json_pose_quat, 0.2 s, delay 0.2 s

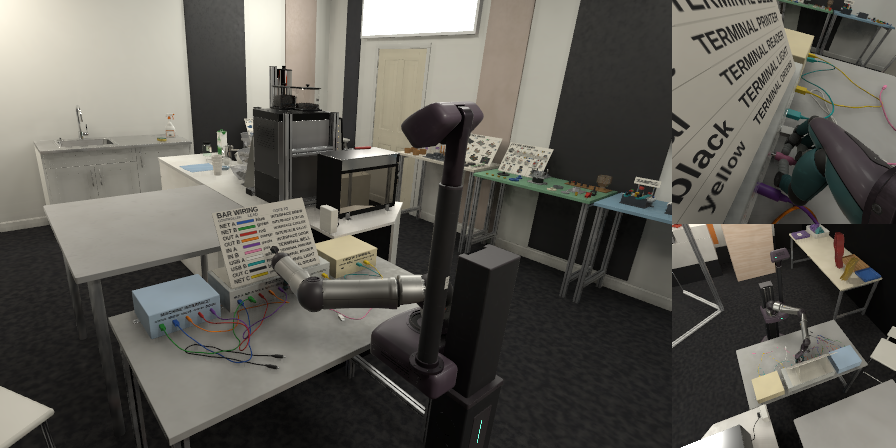R 711 78 35, 43 5 -90, -3 -100 -6, 0, tips 17 35 106, 19 55 109, 7 45 63, -10 43 56, -22 42 51. Base. Camera -608 924 901, 73 -59 -34, -62 -79 4
{"arm": {"position": [0.711, 0.078, 0.035], "rotation": [0.028, -0.975, 0.021, -0.218], "gripper": 0.000, "thumb": [0.017, 0.035, 0.106], "index": [0.019, 0.055, 0.109], "middle": [0.007, 0.045, 0.063], "ring": [-0.010, 0.043, 0.056], "little": [-0.022, 0.042, 0.051]}, "base": [0.000, 0.000, 0.000]}

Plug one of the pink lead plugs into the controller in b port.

{"arm": {"position": [0.721, 0.076, 0.036], "rotation": [0.027, -0.975, 0.041, -0.219], "thumb": [0.021, 0.059, 0.090], "index": [0.025, 0.032, 0.090], "ring": [-0.011, 0.043, 0.056], "little": [-0.022, 0.042, 0.050]}}
